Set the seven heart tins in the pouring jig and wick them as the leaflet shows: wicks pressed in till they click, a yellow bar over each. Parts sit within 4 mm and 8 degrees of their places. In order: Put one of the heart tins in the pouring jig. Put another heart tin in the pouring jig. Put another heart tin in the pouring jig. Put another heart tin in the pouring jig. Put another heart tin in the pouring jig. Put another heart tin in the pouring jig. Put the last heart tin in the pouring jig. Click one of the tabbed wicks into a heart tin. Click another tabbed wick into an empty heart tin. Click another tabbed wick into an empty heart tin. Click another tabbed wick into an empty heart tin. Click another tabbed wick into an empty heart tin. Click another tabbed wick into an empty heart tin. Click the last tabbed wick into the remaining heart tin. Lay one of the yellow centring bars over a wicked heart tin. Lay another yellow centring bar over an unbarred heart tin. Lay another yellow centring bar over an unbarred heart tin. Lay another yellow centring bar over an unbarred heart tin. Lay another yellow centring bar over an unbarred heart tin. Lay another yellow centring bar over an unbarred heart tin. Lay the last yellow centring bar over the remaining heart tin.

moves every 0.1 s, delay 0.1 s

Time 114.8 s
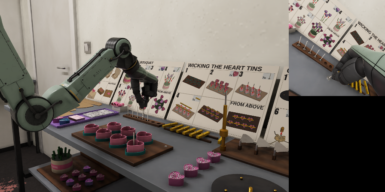C511 R498555495506600508572490569000t520548649i522565650m508553579r487550569e417547423

R485501464
R486501465
R486501464
R485501463
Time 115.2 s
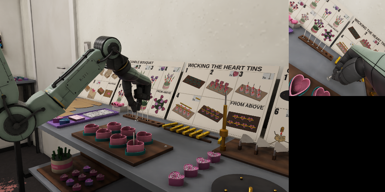C511 R491555479506600508572490569000t520548649i522565650m508553579r487550569e409550415

R484500463
R484500464
R484501465
R484502468
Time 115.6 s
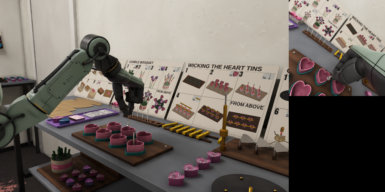C511 R484555463506600508572491569000t520548649i522565650m508553579r487550569e399552407

R486504472
R488506476
R493511485
R497516494
